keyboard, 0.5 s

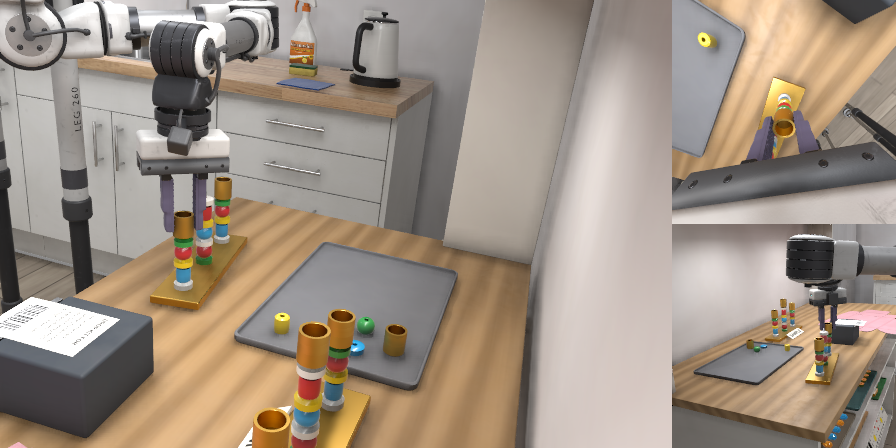R -177 319 760, 0 100 0, -92 0 -40, 27. Base. Camera 436, 3 37 93, 100 -9 0

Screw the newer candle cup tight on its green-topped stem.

> w1 e9 z15
